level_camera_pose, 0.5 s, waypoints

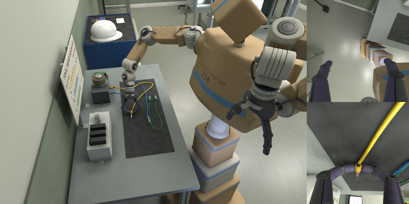R -145 974 1004, 4 88 -47, 100 0 9, 11, tips 0 -14 130, 0 15 130. L 271 501 436, 0 100 0, -46 0 89, 126, tips 0 75 146, 0 -74 147. Base. Camera 975, -1 66 75, 100 1 0
R464744501504588453600500509011t500500500i500500500 L568625359500600500454500589126t500500500i500500500 B500500500

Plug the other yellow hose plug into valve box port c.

R464744501504588453600500509000t500512492i500480488
